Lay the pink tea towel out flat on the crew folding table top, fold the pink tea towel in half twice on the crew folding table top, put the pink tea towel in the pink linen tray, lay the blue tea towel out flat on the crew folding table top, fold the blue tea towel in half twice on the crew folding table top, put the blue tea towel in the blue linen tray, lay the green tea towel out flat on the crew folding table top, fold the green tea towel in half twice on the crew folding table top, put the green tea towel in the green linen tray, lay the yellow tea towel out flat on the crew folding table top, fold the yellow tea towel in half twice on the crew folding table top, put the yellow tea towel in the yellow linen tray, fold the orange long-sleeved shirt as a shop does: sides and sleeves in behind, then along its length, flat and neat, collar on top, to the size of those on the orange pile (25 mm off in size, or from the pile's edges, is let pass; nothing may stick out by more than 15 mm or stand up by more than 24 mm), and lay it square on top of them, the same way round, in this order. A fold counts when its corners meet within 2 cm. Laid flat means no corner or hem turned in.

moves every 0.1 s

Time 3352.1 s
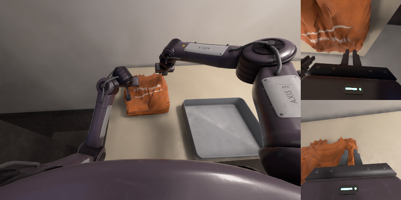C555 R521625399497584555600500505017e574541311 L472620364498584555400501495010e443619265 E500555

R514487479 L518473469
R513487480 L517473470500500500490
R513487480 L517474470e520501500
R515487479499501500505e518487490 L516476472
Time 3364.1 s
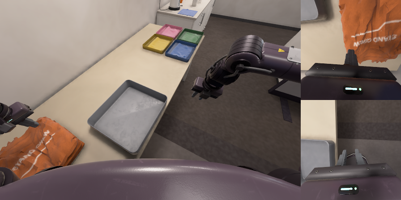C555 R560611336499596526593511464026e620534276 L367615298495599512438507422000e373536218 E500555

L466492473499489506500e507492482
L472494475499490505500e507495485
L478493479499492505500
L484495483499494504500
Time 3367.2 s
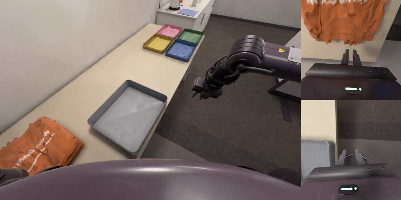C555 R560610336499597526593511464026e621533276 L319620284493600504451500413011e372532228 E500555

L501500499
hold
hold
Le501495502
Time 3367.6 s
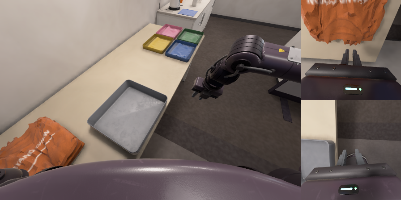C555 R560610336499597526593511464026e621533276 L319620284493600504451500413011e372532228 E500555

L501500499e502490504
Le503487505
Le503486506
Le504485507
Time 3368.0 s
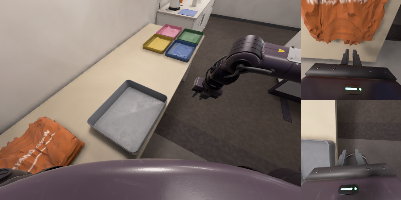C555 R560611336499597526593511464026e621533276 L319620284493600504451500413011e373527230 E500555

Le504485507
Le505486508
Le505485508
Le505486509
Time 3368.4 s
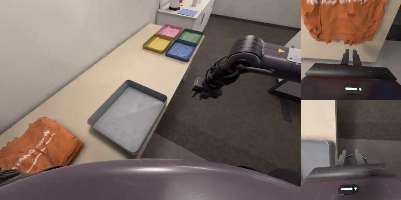C555 R560611336499597526593511464026e621533276 L319620284493600504451500413011e375521234 E500555

L499500499e504490509
L499504500e502497509
L495507503500500499500e498505512
L491512505499500498500
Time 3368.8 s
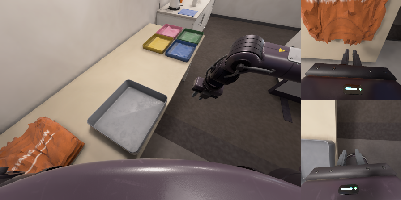C555 R560610336499596526593511464026e620533276 L317621285494600504451500413011e375520238 E500555

L487516506499500497500
L486518507498500497500
L487517507498500498500
L489515505499500498500
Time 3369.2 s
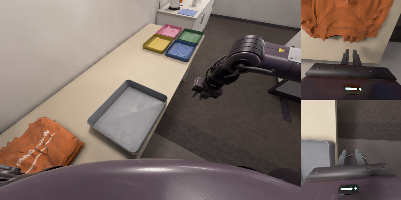C555 R560610336499597526593511464026e621533276 L311629288498600501451500413011e373530248 E500555

L491511503500500498500
L495508501499500499500
L498504501e502499511
L500501500500500500500e502496506
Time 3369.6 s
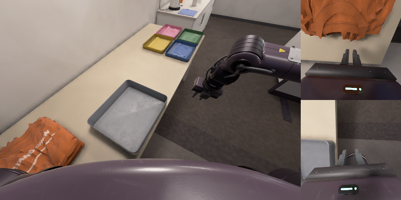C555 R560611336499597526593511464026e621533276 L308633290500600500451500413011e373534255 E500555

hold
hold
hold
hold
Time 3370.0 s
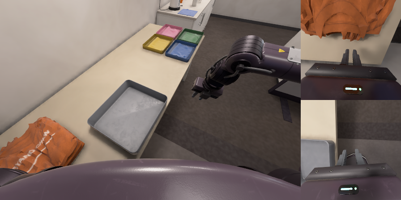C555 R560611336499597526593511464026e621533276 L308633290501600500452501413011e373534255 E500555

L501503498
L500507497
L499513496
L499518495
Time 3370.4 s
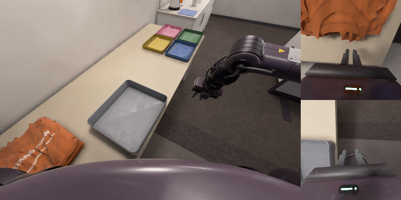C555 R560611336499597526593511464026e621533276 L308637289501600500451500413011e373535255 E500555

L499521494
L499521494
L501518494
L503514494
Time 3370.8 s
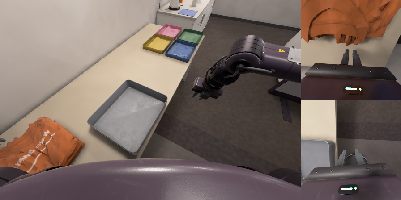C555 R560611336499597526593511464026e621533276 L308645286501600500452500413011e372540256 E500555

L506508495
L507504495
L508502496
L508501495
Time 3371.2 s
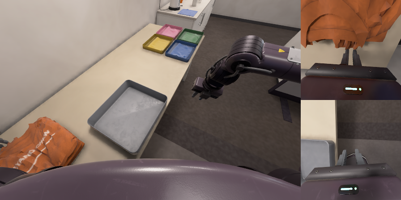C555 R560611336499597526593511464026e621533276 L310647285501600500451501413011e371540253 E500555

L508500495
L508499495
L508499495
L508500495
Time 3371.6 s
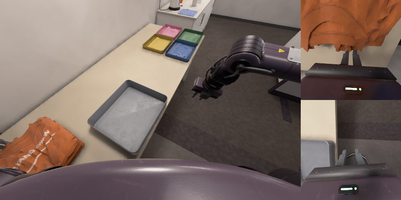C555 R560611336499597526593511464026e621533276 L313647284501600500451501413011e371539249 E500555

L508500495
L508500495
L508499495
L507500495e500495494
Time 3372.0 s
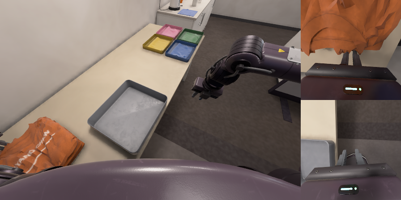C555 R560611336499597526593511464026e621533276 L316647282500600500451500413011e371536246 E500555

L505500496e500497495
L504501497
hold
hold
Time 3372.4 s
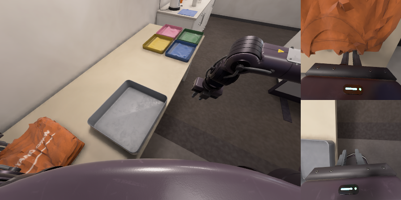C555 R560611336499597526593511464026e621533276 L317647281501600500451500413011e371536245 E500555

L499500500
L496500502
L492500505
L489500507
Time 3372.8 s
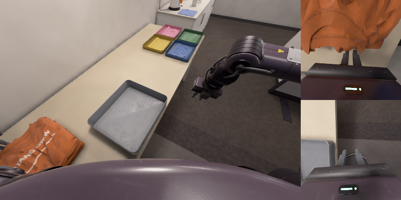C555 R560611336499596526593511464026e621533276 L314647283501600500451501413011e371539246 E500555

L488499507
L489500508
L493499511
L499500513
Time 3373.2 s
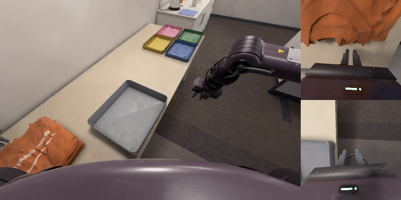C555 R560611336499597526593511464026e621533276 L310647288501600500452500413011e372541254 E500555

L504501513
L508501512
L508501508
L507500504
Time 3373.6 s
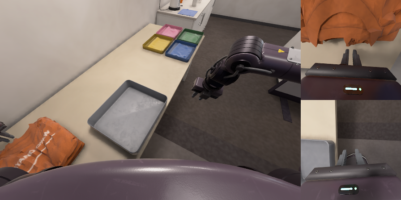C555 R560611336499597526593511464026e621533276 L312647292501600500451500413011e372541257 E500555

L508500500
L508500497
L508500495
L508500494
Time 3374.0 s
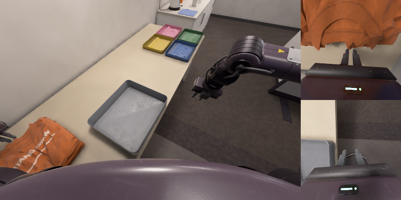C555 R560611336499597526593511464026e621533276 L316647292501600500452501413011e372540254 E500555

L508500494
L508500495
L509500495e500494494
L508500496
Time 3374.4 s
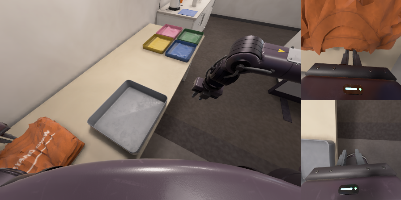C555 R560611336499597526593511464026e621533276 L318647290501600500451500413011e371538250 E500555

L507500496
L508500495
L506500496
L503500497
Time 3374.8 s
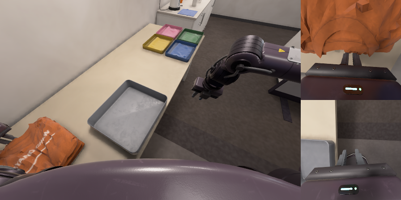C555 R560611336499596526593511464026e621533276 L321647289501600500452501413011e371537247 E500555

hold
L502500498
hold
hold
hold
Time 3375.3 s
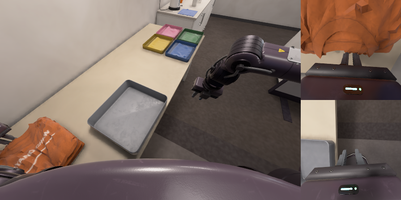C555 R560611336499597526593511464026e621533276 L321647289501600500452500413011e371536247 E500555

L499500500
L497500502
L493500504
L489499506
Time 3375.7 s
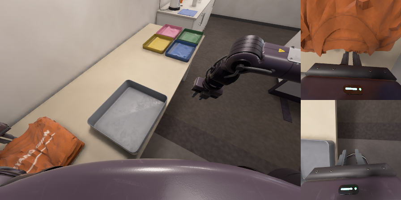C555 R560611336499596526593511464026e621533276 L319647290501600500451500413011e371538249 E500555

L487499507
L487498510
L492498513
L497499517
